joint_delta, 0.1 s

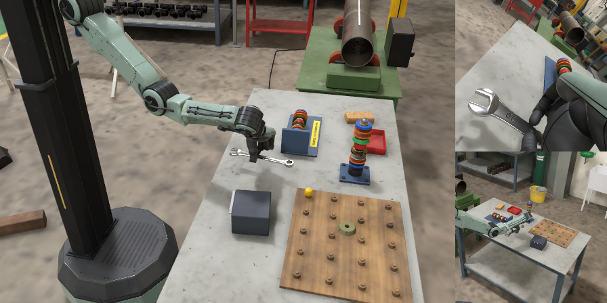R joints 20 45 55 40 -103 -91, 704 -90 53, 1 5 -100, 18 98 5, 6, tips 22 37 130, 24 70 131, 8 54 76, -13 52 68. Torso joints 672. Base. Camera 901 -1280 894, -21 80 -56, 97 24 -2

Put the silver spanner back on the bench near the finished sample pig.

R504508441492527452494t501507497i501492496m500500500r500499501 B500500500
